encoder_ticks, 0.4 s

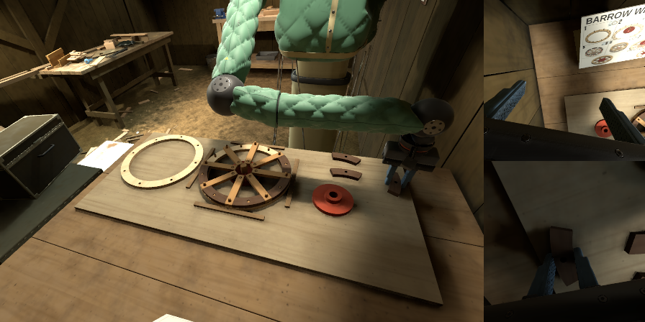R joints 59 -3 -93 93 -122 91 97, 510 321 28, 0 -1 -100, 1 -100 1, 28. L joints 120 -23 128 82 66 63 119, 947 377 431, 20 2 -98, -24 -97 -7, 110. Torso joints 870. Camera 1092 141 531, -68 -36 -64, -40 91 -9
2715,2016,986,3111,663,3080,3148,28,3419,1788,3506,2977,2794,2761,3399,110,870

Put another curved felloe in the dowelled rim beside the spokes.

2746,2044,1004,3176,694,3107,3121,0,3419,1787,3506,2978,2794,2761,3399,110,870
